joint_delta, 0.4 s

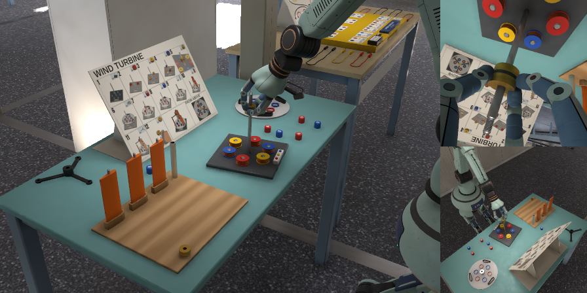R joints 8 10 122 30 6 -119, 506 -62 173, 55 -4 -84, 13 99 4, 19, tips 0 -34 151, 11 4 148, -5 4 147. Torso joints 230. Base. Camera -2 970 713, 44 -75 -50, -86 -50 0

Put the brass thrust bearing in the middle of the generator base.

R500513504612486388485t500512497i496491496m503493497
